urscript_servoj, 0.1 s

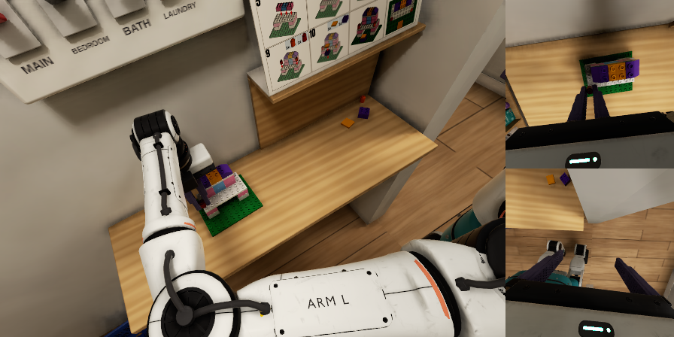R joints 118 52 -79 125 -56 106 -100, 299 -198 281, 0 0 -100, 0 -100 0, 128. L joints 94 77 -94 83 91 -90 12, 435 531 92, -1 0 -100, 12 -99 0, 14. Torso joints 286. Base. Camera 81 463 652, 56 -13 -82, -39 -91 -13
servoj([2.0560, 0.9126, -1.3801, 2.1862, -0.9804, 1.8456, -1.7536]) # right
rq_move(0) # right
servoj([1.6319, 1.3518, -1.6442, 1.4480, 1.5858, -1.5665, 0.2150]) # left
rq_move(226) # left
set_torso([0.286])
set_base([0.000, 0.000, 0.0000])

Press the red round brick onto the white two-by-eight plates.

servoj([1.6249, 1.3503, -1.6460, 1.4504, 1.5863, -1.5534, 0.2275]) # left
rq_move(255) # left
set_base([0.000, 0.000, 0.0003])
